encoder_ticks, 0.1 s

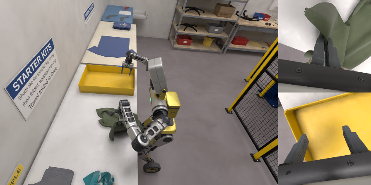R joints 82 91 -50 112 -72 108 118, 326 -405 1053, 15 15 -98, 99 -5 15, 70. L joints 118 51 -95 123 -74 93 -97, 362 176 1013, 13 2 -99, 18 -98 0, 5. Torso joints 345. Base. Camera 345 881 2010, -10 -72 -68, -99 4 11
2981,3087,1482,3324,1226,3276,3396,70,3389,2625,962,3453,1205,3103,944,5,345,0,0,2048

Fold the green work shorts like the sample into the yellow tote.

2980,3089,1481,3325,1227,3274,3395,70,3402,2557,963,3418,1209,3096,956,7,346,0,0,2048
